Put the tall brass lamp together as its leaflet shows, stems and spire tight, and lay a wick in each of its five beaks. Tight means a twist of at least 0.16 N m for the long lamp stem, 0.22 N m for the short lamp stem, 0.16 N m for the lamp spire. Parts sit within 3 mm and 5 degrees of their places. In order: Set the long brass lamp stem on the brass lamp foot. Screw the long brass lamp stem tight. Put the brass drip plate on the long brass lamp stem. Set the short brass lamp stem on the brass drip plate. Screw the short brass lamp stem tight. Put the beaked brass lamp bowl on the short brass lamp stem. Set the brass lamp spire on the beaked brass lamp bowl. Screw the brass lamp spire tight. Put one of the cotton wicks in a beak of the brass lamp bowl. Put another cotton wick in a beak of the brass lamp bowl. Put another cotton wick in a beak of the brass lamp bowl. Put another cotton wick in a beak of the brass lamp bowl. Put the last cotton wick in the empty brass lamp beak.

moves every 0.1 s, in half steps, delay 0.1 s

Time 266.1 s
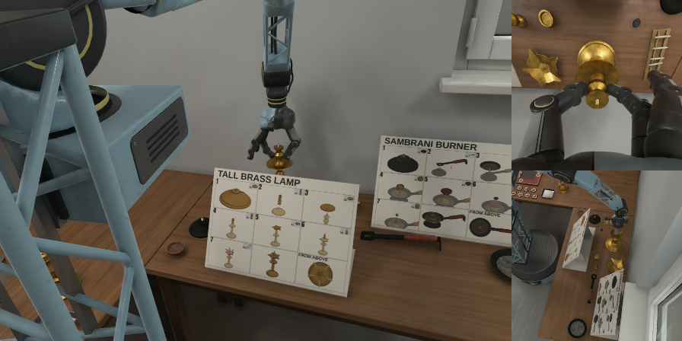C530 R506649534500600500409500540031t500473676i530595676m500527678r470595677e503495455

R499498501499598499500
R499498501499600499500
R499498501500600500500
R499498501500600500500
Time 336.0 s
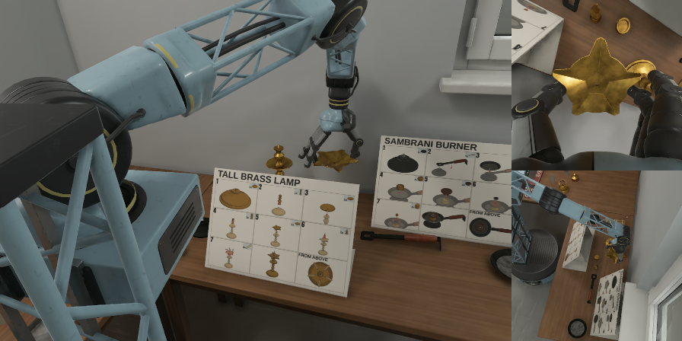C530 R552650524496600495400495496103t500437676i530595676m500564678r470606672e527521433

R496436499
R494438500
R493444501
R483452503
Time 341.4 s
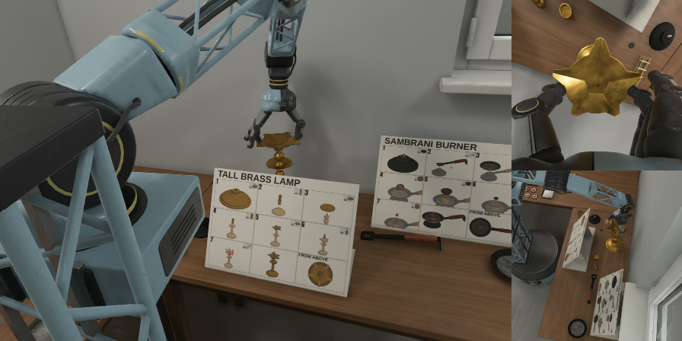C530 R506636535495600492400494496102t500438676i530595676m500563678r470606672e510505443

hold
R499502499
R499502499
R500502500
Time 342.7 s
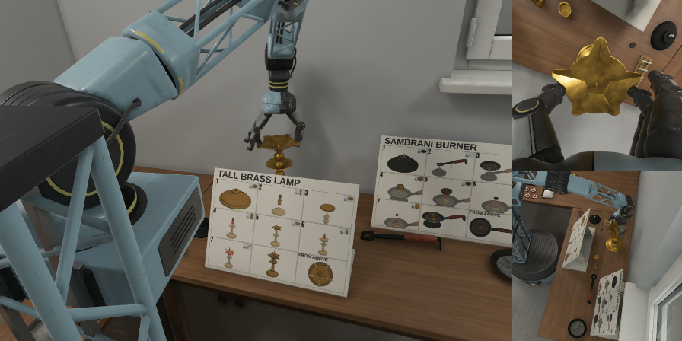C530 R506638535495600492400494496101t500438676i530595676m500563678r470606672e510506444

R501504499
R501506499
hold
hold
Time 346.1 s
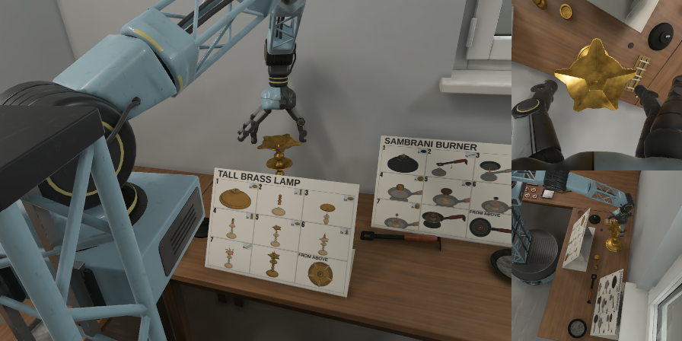C530 R506633535495600492400495496142t500416676i530625657m500581678r470625657e510502443

R501486501
hold
hold
hold
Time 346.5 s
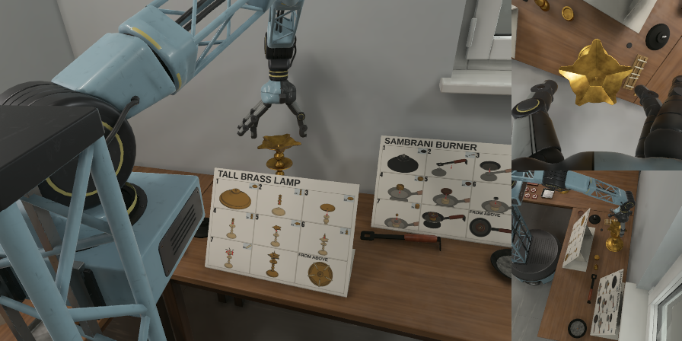C530 R506630535495600492400494496142t500416676i530625657m500581678r470625657e509501442

hold
R503498497501504499500t500502500m500497500
R507496493500508497500t500506500m500494500
R515494487500512497500t500509500m500491500
R523492483501518499500t500510500m500490500
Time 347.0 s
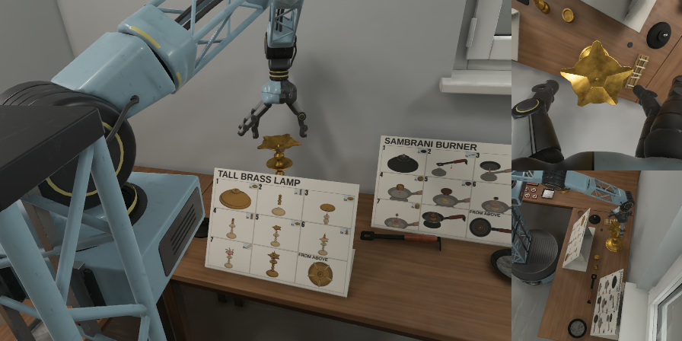C530 R507629534496600492400496500133t500420677i530625657m500576678r470625657e509499442

R531488474503526497500t500508499m500489499
R535484467503532497500t500506499m500489500
R537482466504534496500t500506499m500489500
R541484464504534496500t500507500m500489500
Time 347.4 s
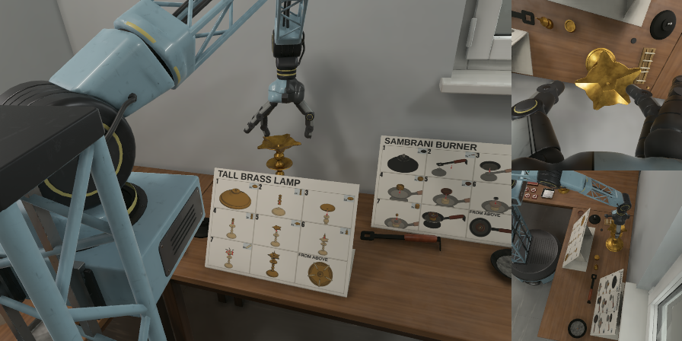C530 R514627529496600495402497520110t500430676i530625657m500563678r470625657e511494437

R541486464503534497500t500508500m500489500
R541488464503534497500t500509500m500489500e511474469
R539488466503534497500t500509500m500489500
R539490466503534497500t500509500m500489500
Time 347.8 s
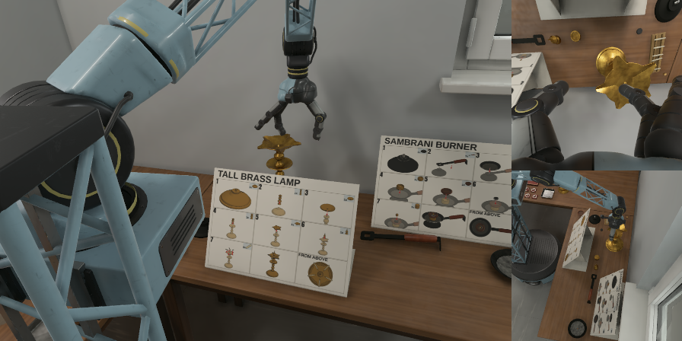C530 R522624521498600499410499544088t500438676i530625657m500549678r470625657e512487431

R538494467501536499500t500509500m500489500
R534502469500536497500t500509500m500495500
R532506470499534499500t500509500m500496500
R530506470500534500500t500510500
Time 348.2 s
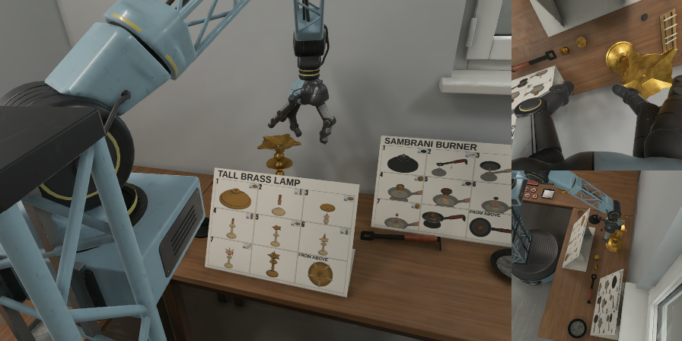C530 R530623515500600500425500566067t500448676i530625657m500539678r470625657e513482426

R531510469500536500500t500511500m500498500
R532510470500536500500t500503499i500499501m500494499r500499501
R531510472500536500500t500510498i500495504m500481496r500494505
R532508470499534499500t500502500i500500499m500501500r500500499
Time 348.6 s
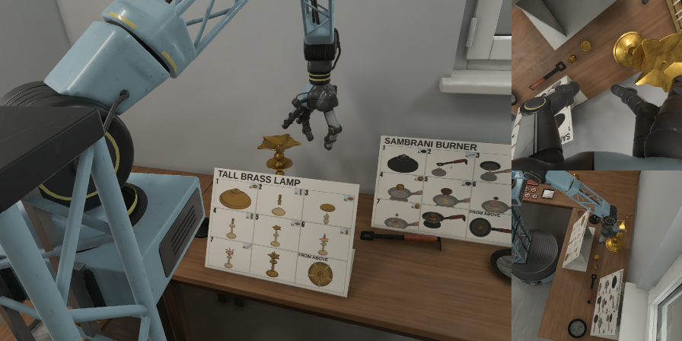C530 R537626508500600500445500584053t500457676i530624657m500534677r470624657e514481424

R534508469499534499500t500503500i500501499m500506501r500502498
R531508472500534500500t500500501
R532508470500536500500
R534508469500536500500
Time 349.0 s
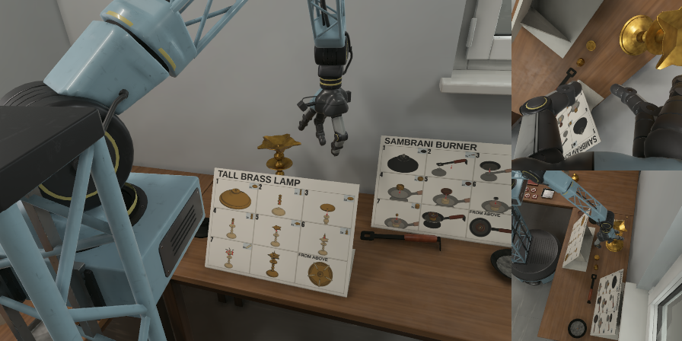C530 R544627502500600500468500595051t500461676i530624657m500535678r470625656e514480423

R532508470500536500500
R530510473500534500500
R527516473499530499500
R524526473499526499500
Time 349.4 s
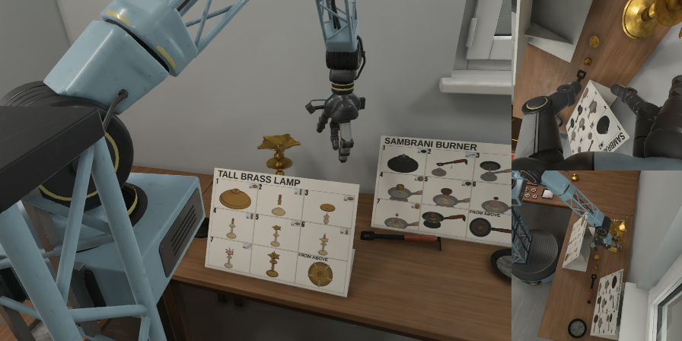C530 R551629496500600500494500600052t500461676i530624657m500536678r470625656e515479421

R520544477500516500500e518524501
R513562482500508500500
R508576483
R503578486
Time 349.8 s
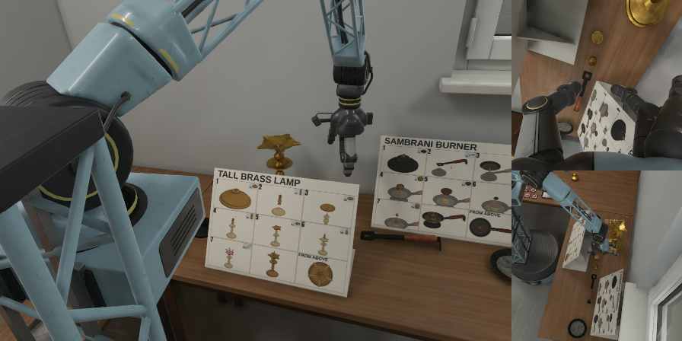C530 R554640491500600499505501600052t500461676i530624657m500536678r470625656e518484422

R503578486
R504576487
R503576489
R499574493
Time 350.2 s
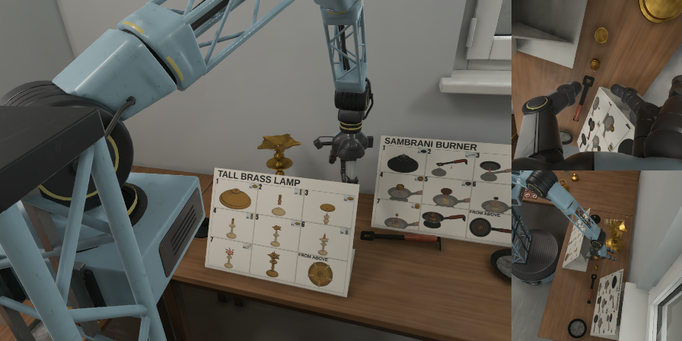C530 R555657488500600499505501600052t500461676i530624657m500536678r470625656e522494426

R497564494
R497550494
R499532496
R497520497
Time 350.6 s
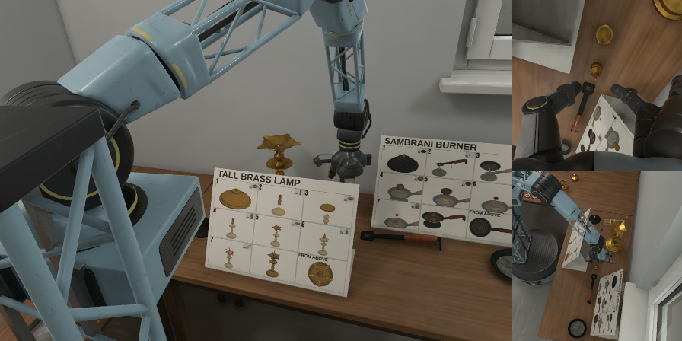C530 R555669487500600499505501600052t500461676i530624657m500536678r470625656e524504429

R499508499
hold
hold
R500504500
R500512500
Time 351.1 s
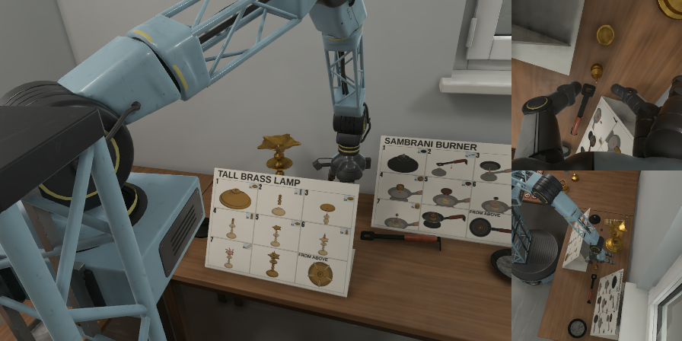C530 R555671487500600499505501600052t500461676i530624657m500536678r470625656e524506430

R500520500
R500528500
R500538500
R501542501
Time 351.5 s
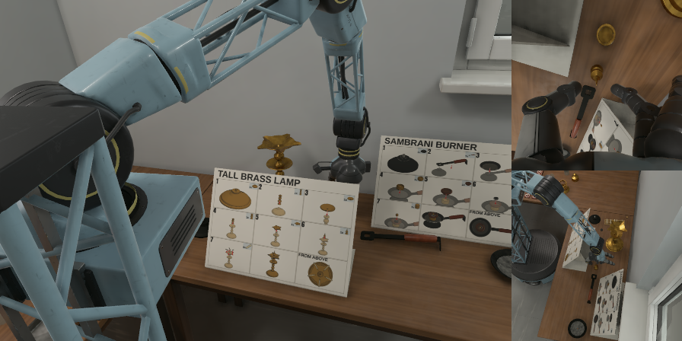C530 R555675487500600499505501600052t500461676i530624657m500536678r470625656e525509431

R500544500
R499544499
R497540500e508534503
R500534500
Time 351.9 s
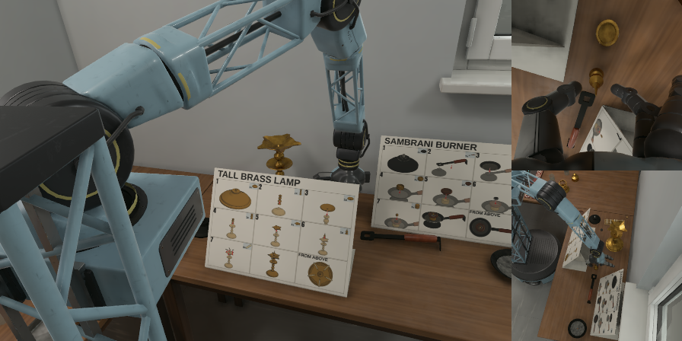C530 R555684487500600499505501600052t500461676i530624657m500536678r470625656e526517433

R501522499
R500514500
R499506501
hold
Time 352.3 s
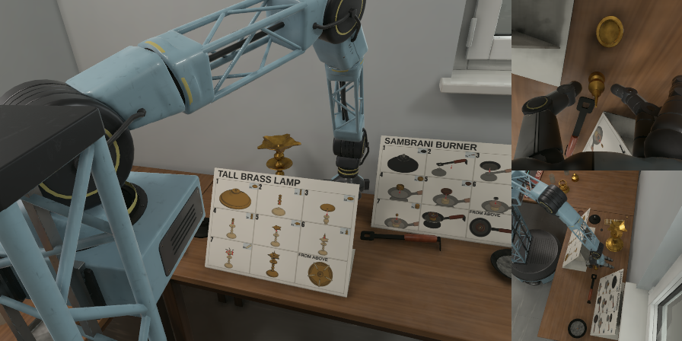C530 R555690487500600499505501600052t500461676i530624657m500536678r470625656e527522433

hold
hold
Rt500504500m500497500
Rt500505500m500496500
R500502500t500505500m500496500
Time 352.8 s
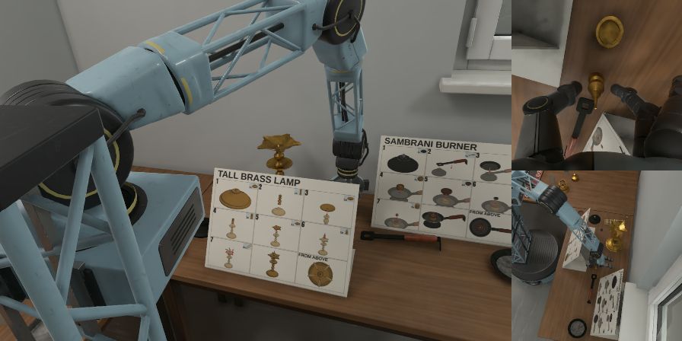C530 R555690487500600499505501600049t500463676i530624657m500535678r470625656e527522434

Rt500505500m500496500
R500500500t500505500m500496500
Rt500505500m500496500
Rt500505500m500496500
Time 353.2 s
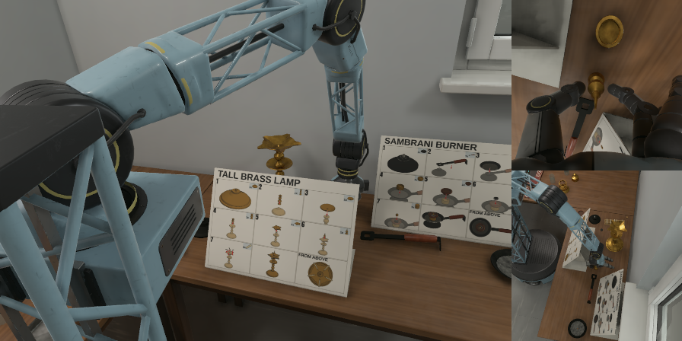C530 R555690487500600499505501600038t500468676i530624657m500530678r470625656e527522434

Rt500505500m500496500
Rt500505500m500496500
Rt500505500m500496500
Rt500499500m500496501
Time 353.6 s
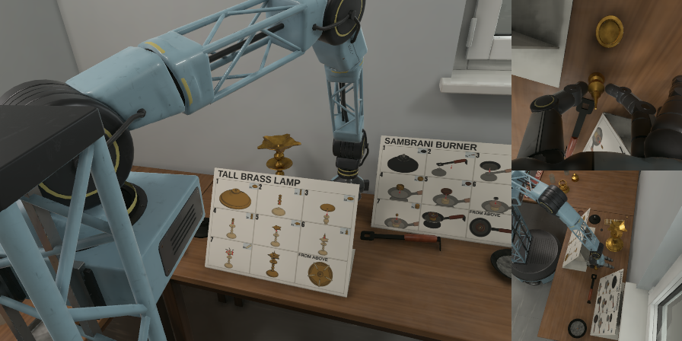C530 R555690487500600499505501600028t500473676i530624657m500525678r470625656e527522434

Rt500499500m500500501
Rt500506498i500498502m500493498r500497502
Rt500513496i500493506m500484494r500494506
Rt500517494i500493506m500478490r500493506
Ri500492506r500492506
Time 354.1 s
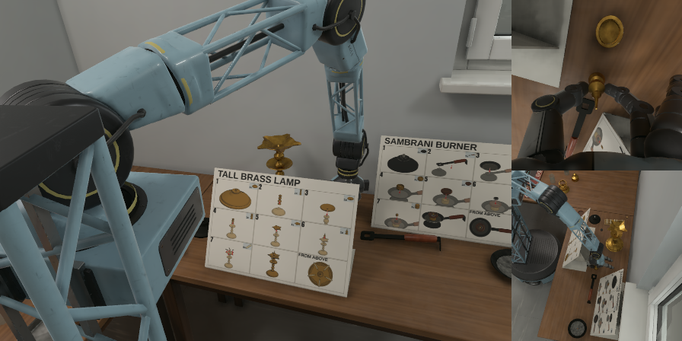C530 R555690487500600499505501600024t500475676i530620661m500523678r470622659e527522434

Rt500516495i500492506m500478491r500490508
Ri500492506r500495504
Ri500492505r500498501
Ri500492505r500498501
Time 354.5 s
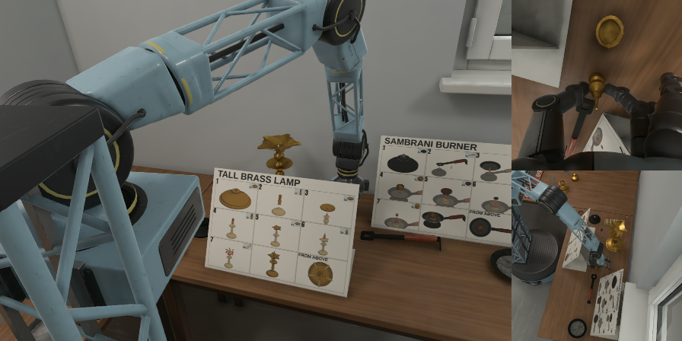C530 R555690487500600499505501600023t500476676i530611668m500522677r470610669e527522434

Ri500492505
Ri500492505r500495503
hold
hold
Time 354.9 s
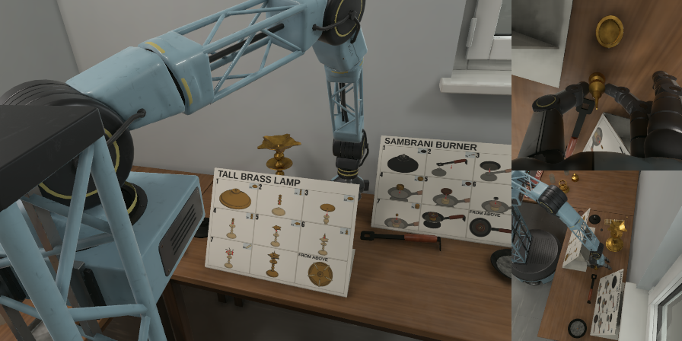C530 R555690487500600499505501600023t500476676i530601674m500522677r470606671e527522434

R500492500i500499500r500497502
R500482500
R500464503
R500448506i500498501r500500499
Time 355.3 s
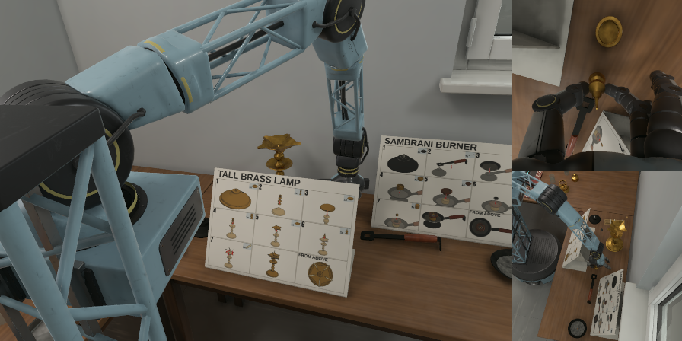C530 R555688487500600499505501600023t500476676i530599675m500522678r470602674e527521433

R501426507
R501414504i500497501r500499500
R503406503r500495502
R501404504
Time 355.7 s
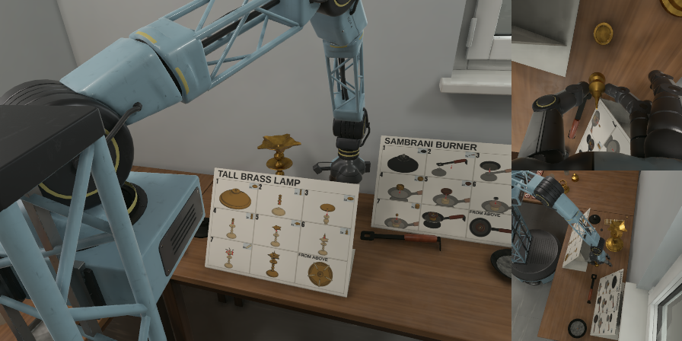C530 R555672488500600500505500600023t500476676i530596676m500522678r470601673e525510431

R500406506i500499500r500495502
R497406506499496501500
R494408511499490501500
R492410517500484500500
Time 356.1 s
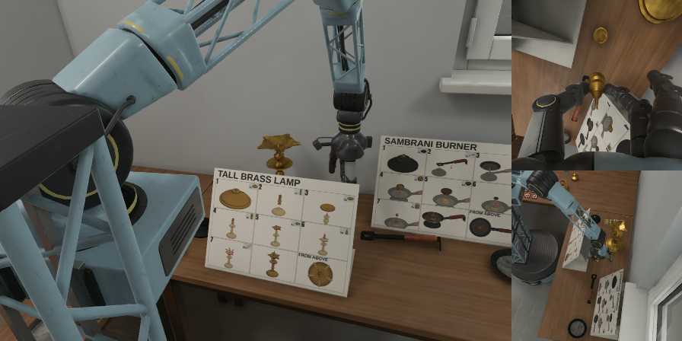C530 R555653490500600500503500600023t500476676i530594676m500522677r470596676e522495426

R486412520500480500500
R482412521499478501500
R483416523499476501500
R483424523499474501500
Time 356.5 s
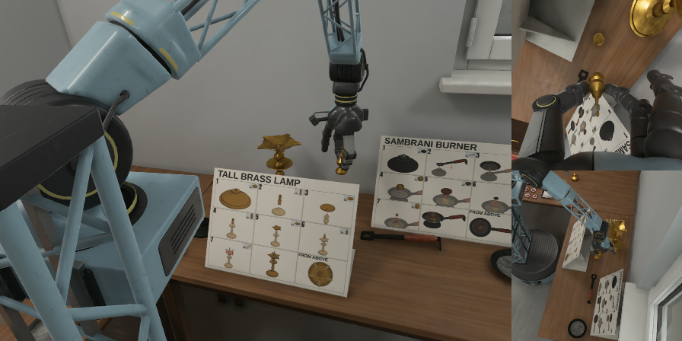C530 R552634494500600500488500599023t500476676i530594676m500522677r470596676e518483422

R480446523499470501500e497480483
R477466523500466500500
R476486524501464501500
R472492526501462501500
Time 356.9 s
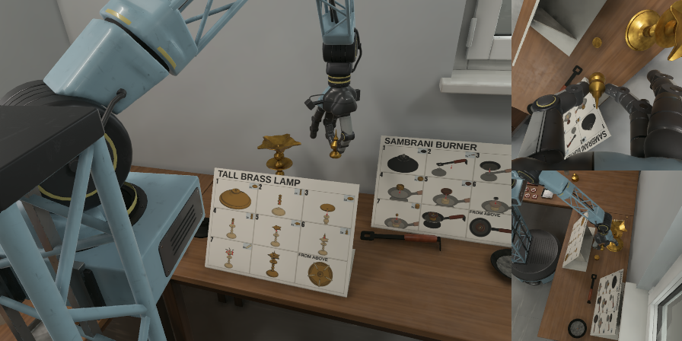C530 R548624499501600500465501594023t500476676i530594676m500522677r470596676e516478419

R470494524500462500500
R470494524500462500500
R470494524499462501500
R470494524500462500500
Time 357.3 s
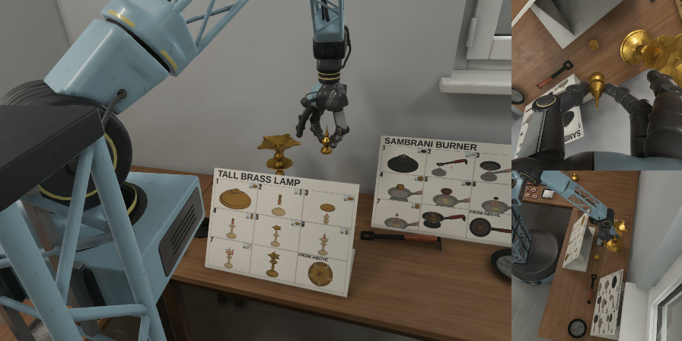C530 R541623504500600500440500580023t500476676i530594676m500522677r470596676e516478420

R472492523501462501500
R472492523501462501500
R475494523500462500500
R475494526500462500500
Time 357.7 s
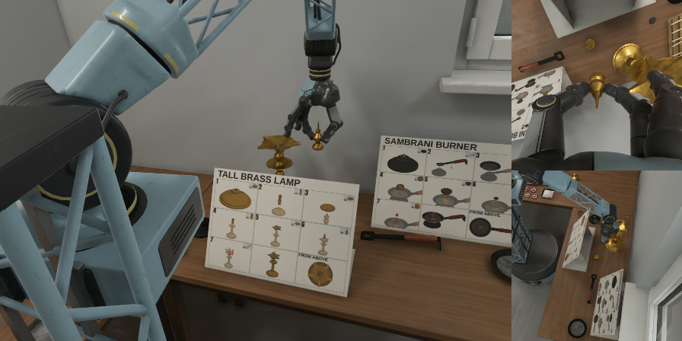C530 R535622509500600500420500560023t500476676i530594676m500522677r470596676e516480421

R473494524500462500500
R472492523500462500500
R473494521500462500500
R473494524501462501500
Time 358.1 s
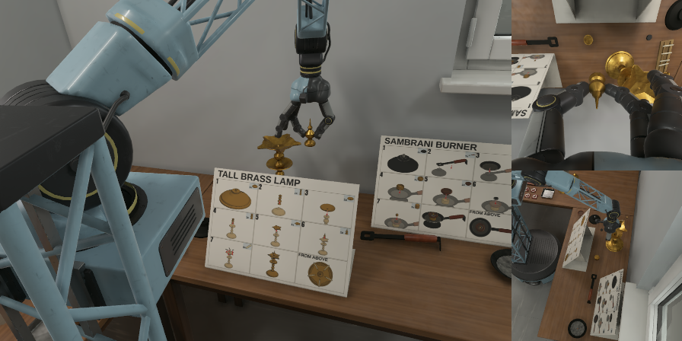C530 R530621514500600499406500535023t500476676i530594676m500522677r470596676e516482423

R473494524501462501500
R472492523500462500500e506514506
R472492523500462500500
R472494523501462501500
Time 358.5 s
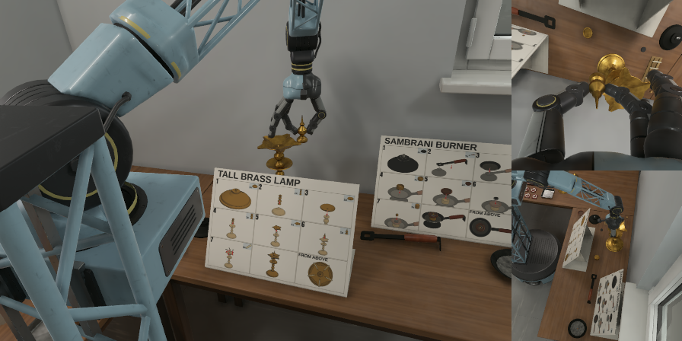C530 R524620519499600500400500507023t500476676i530594676m500522677r470596676e517484424

R472494526501462501500
R470496527500462500500
R466500528500462500500
R465506530500462500500
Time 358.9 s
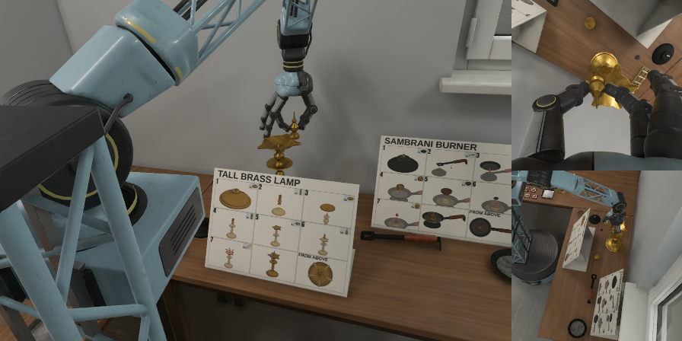C530 R518619524499600500402499479023t500476676i530594676m500522677r470596676e517487427

R465506530501462499500
R463504528501464499500
R466508526500466500500
R470512524501468501500
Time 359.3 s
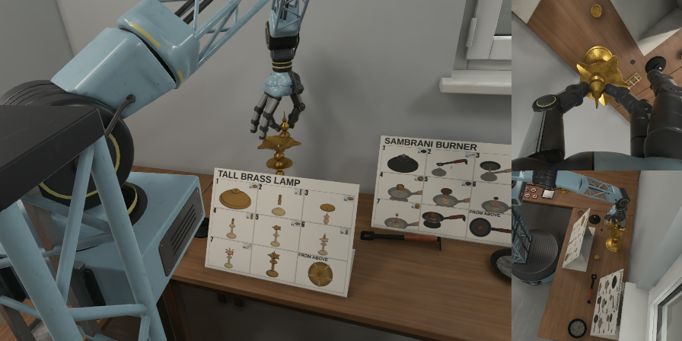C530 R510621530500600500412500453023t500476676i530594676m500522677r470596676e515491431

R480522520501476501500
R487528510500486500500
R493526504500494500500
R497518503
